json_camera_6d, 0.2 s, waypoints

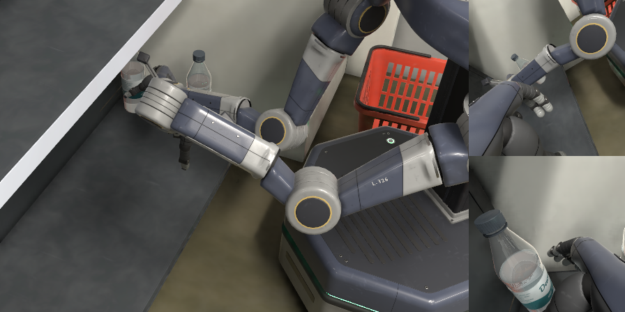R -245 -194 1765, -70 11 71, 53 -58 61, 96, tips 16 -12 123, 21 106 124, 4 106 125, -12 107 122, -27 101 104. L -86 -12 1300, -4 71 70, -23 68 -70, 58, tips 15 -9 125, 24 -81 126, 6 -81 126, -10 -40 66, -21 -39 60. Camera 1224, 4 -71 -70
{"right": {"position": [-0.245, -0.194, 1.765], "rotation": [-0.482, -0.804, -0.348, 0.531, -0.584, 0.614], "gripper": 0.096, "thumb": [0.016, -0.012, 0.123], "index": [0.021, 0.106, 0.124], "middle": [0.004, 0.106, 0.125], "ring": [-0.012, 0.107, 0.122], "little": [-0.027, 0.101, 0.104]}, "left": {"position": [-0.086, -0.012, 1.300], "rotation": [0.972, 0.189, -0.140, -0.232, 0.679, -0.696], "gripper": 0.058, "thumb": [0.015, -0.009, 0.125], "index": [0.024, -0.081, 0.126], "middle": [0.006, -0.081, 0.126], "ring": [-0.010, -0.040, 0.066], "little": [-0.021, -0.039, 0.060]}}

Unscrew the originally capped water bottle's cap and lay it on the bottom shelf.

{"right": {"position": [-0.259, -0.203, 1.784], "rotation": [-0.481, -0.805, -0.348, 0.532, -0.584, 0.613], "gripper": 0.096, "thumb": [0.015, -0.012, 0.123], "index": [0.021, 0.106, 0.124], "middle": [0.004, 0.106, 0.125], "ring": [-0.012, 0.106, 0.121], "little": [-0.028, 0.104, 0.103]}, "left": {"position": [-0.086, -0.012, 1.300], "rotation": [0.972, 0.189, -0.140, -0.232, 0.679, -0.697], "gripper": 0.053, "thumb": [0.015, -0.012, 0.125], "index": [0.024, -0.076, 0.126], "middle": [0.006, -0.076, 0.125], "ring": [-0.010, -0.040, 0.065], "little": [-0.021, -0.039, 0.060]}}
